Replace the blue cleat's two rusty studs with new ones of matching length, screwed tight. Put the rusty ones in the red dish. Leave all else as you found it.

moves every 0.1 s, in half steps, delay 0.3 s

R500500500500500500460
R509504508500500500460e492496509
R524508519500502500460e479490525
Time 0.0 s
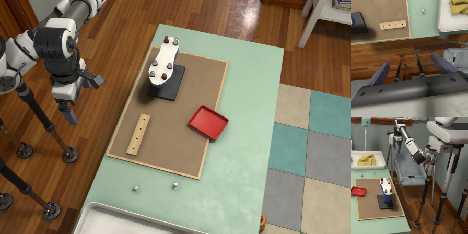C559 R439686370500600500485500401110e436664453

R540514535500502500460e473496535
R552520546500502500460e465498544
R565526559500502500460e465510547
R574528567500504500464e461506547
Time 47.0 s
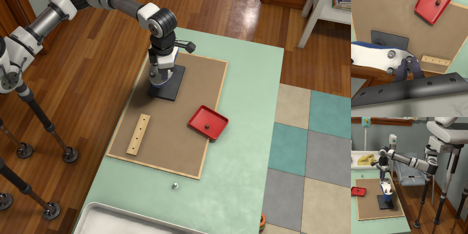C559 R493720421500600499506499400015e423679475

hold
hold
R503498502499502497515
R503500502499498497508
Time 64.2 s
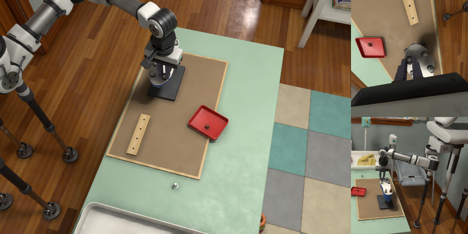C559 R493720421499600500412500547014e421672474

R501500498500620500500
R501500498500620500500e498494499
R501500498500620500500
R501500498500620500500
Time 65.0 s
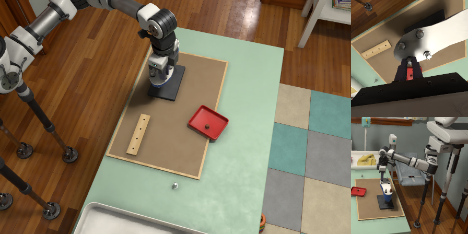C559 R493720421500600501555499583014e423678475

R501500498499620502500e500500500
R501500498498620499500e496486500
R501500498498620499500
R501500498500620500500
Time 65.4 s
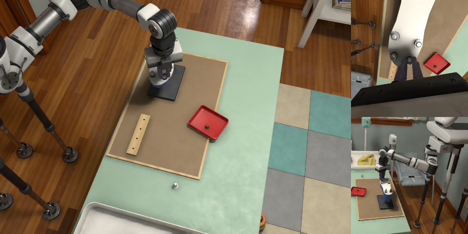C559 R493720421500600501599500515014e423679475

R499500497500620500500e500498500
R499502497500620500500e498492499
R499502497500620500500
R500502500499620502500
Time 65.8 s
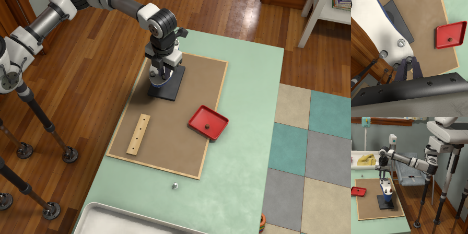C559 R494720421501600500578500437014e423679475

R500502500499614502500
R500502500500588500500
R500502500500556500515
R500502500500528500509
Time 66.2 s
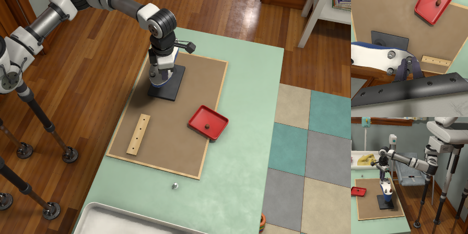C559 R494720421500600500506500400014e423679475

R500502500500506500500
R500500500500468500500
R500498500500430500500
R500498500500400500500
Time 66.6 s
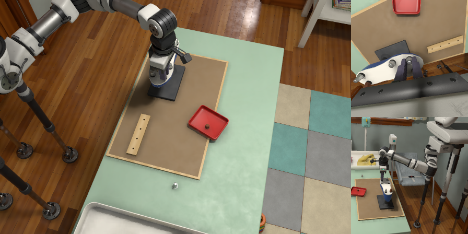C559 R494720421500600500461500408021e424682475

R500500500500386500500
R500502500500382500500
R500500500500380500500
R499498502500380500500
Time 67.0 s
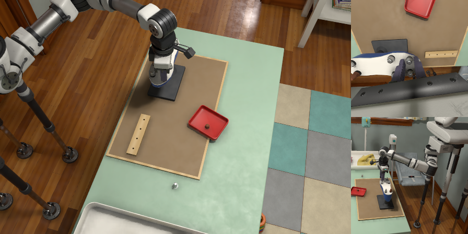C559 R494720421500600500501500400023e423680475

R499498502500380500500
R500500500500380500500
R500502500500380500500
R500500500500380500500
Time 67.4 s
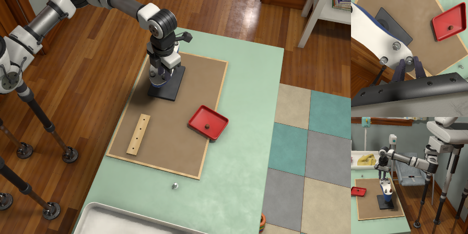C559 R494720421500600500574500433023e422675474

R497500501500380500500
R500500500500380500500e493480496
R500500500500380500500e499492497
R501500498500380500500
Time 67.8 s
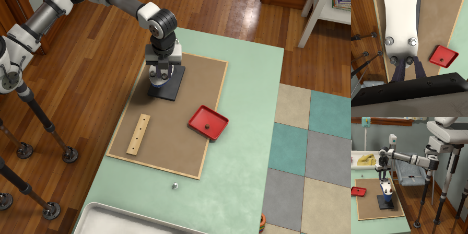C559 R493720421500600501600500510023e420670473

R500498500501380498500e501506503
R500498500501380498500
R500500500500380500500e501498498
R500500500500380500500e500502500
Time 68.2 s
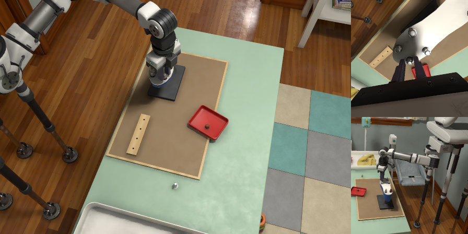C559 R493720421499600500559500580023e420667473

R501500498500380500500
R500500500500380500500e499502502
R500500500500380500500e502502501
R500500500500380500500e501504503
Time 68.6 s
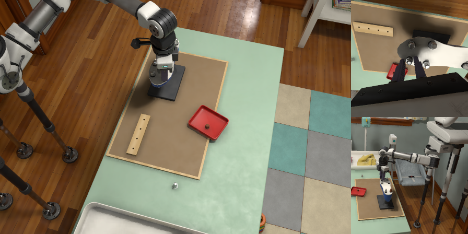C559 R493720421499600500480499598023e420667473

R500500500500382500500e503510502
R500500500500392500500
R500502500500406500477
R500500500500438500500
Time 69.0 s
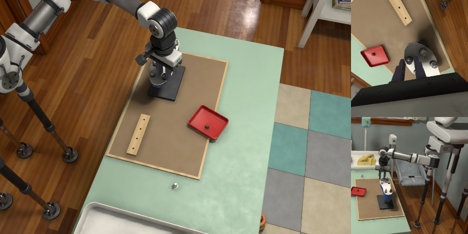C559 R493720421499600500414500551023e420667473

R498500499500472500500
R500500500
hold
hold
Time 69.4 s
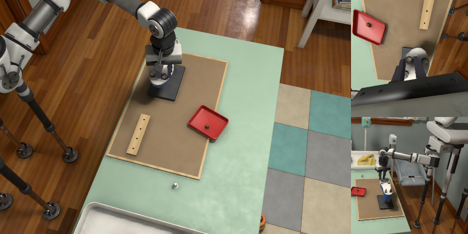C559 R493720420500600499401500490023e419666473

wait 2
R500500500500526500500
R500500500500556500500
R500502500500588500500
R500502500500608500500
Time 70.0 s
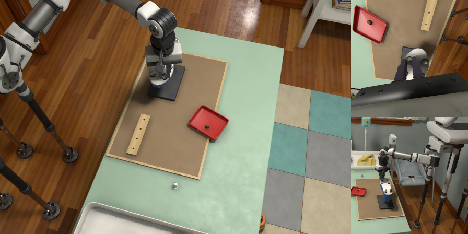C559 R493720420500600499401500487015e419666473

R500502500500618500500
R500502500500620500500
R500502500500620500500e509532505
R500502500500620500500
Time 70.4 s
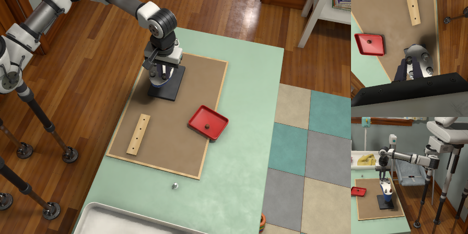C559 R493720420500600500408500540015e420670473

R500502500500620500500
R500502500500620500500
R500500500500620500500
R500500500500620500500e501496498
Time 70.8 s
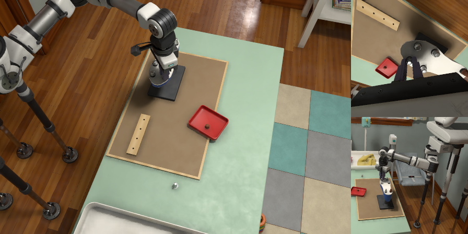C559 R493720421500600500468500595015e422675474

R500500500500620500500
R501500498500620500500
R501500498500620500500e500500500
R501500498500620500500e496488500
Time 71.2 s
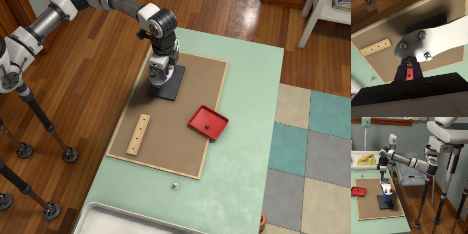C559 R493720421500600500549500587015e423678475

R501502498500620500500
R501502498500616500500
R499502497498600499500
R499502497498582499500e496488500
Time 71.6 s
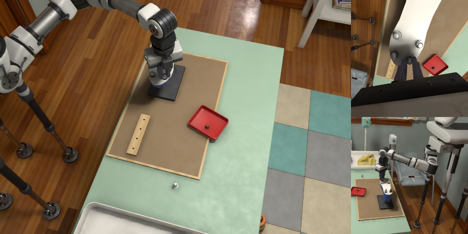C559 R493720421500600501597500523015e422678475

R501502498500566500500
R501502498500558500500
R500502500500552500500
R498502499500552500500
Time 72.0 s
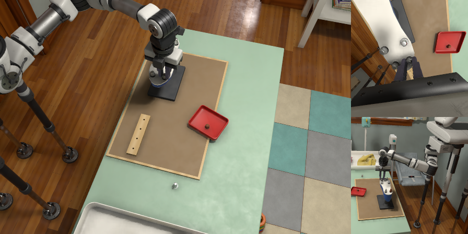C559 R494720421501600500589500454015e423679475

R498502499500552500500
R499502497499550502500
R499502497499538502500
R500500500500486500500
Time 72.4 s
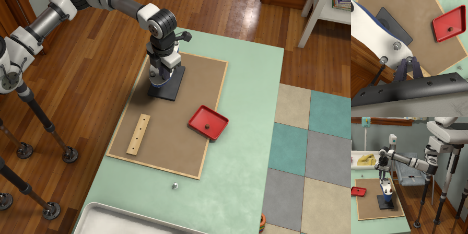C559 R494720421501600500565500424015e423679475

hold
hold
hold
hold
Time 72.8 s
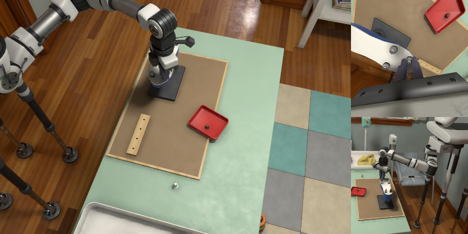C559 R494720421500600500549500413015e423680475

R500500500500524500500
R500500500500546500500e498492499
R502500501500554500500e494480499
R502500501500544500500
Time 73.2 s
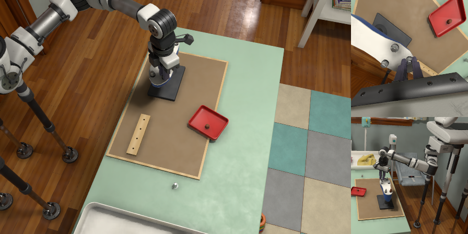C559 R494720421501600500555500417015e423680475

R500500500500528500500
hold
hold
hold
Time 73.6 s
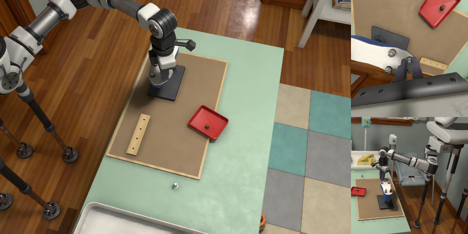C559 R494720421501600500526500403015e422677475

R500500500500500500514
R500500500500500500509
hold
hold
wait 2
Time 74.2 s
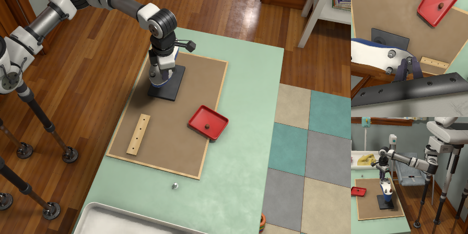C559 R494720421501600500523500403016e422678475

R501490503
R499472509
R500462528500492500500
R502466557500480500500
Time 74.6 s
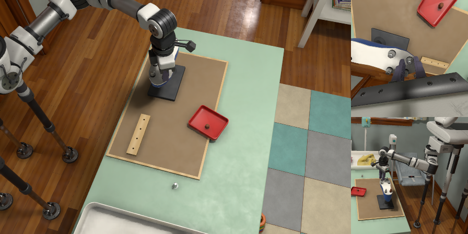C559 R494720421501600500523500403024e422678475

R501476586500468500504
R500484607500458500500
R500488614500456500500
R504490611500456500500
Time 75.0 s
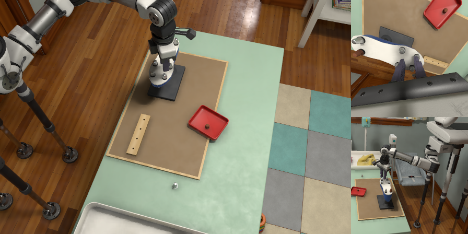C559 R494714429501600500532500405024e420675476

R507492599500460500500
R505496582500466500500
R504502560500478500500
R501508538502488501500
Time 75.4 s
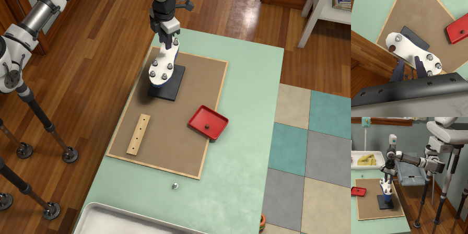C559 R494711451501600500558499419028e412674481

R501508519
R500506507501498498500
hold
hold
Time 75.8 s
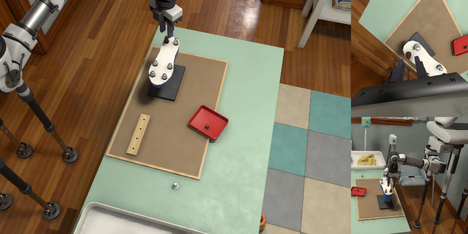C559 R495712462500600500569500428028e409674482

hold
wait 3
R498512499500500500496
R497524498
R498534499
